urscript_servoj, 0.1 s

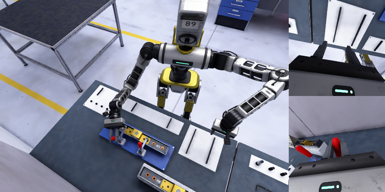R joints 12 23 6 102 -131 40 -12, 592 -294 163, 94 27 -19, 23 -95 -20, 21. L joints 121 52 -126 105 -74 76 31, 434 261 173, 0 0 -100, -25 -97 0, 61. Torso joints 453. Base. Camera 855 -2 1067, -54 -18 -82, -25 97 -5
servoj([0.2145, 0.3953, 0.1040, 1.7852, -2.2860, 0.6984, -0.2063]) # right
rq_move(206) # right
servoj([2.1127, 0.9072, -2.1944, 1.8379, -1.2991, 1.3244, 0.5433]) # left
rq_move(114) # left
set_torso([0.453])
set_base([0.000, 0.000, 0.0000])

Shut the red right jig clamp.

servoj([0.1807, 0.3931, 0.1045, 1.8068, -2.2657, 0.6280, -0.2510]) # right
rq_move(255) # right
servoj([2.1132, 0.9096, -2.1951, 1.8403, -1.3006, 1.3236, 0.5435]) # left
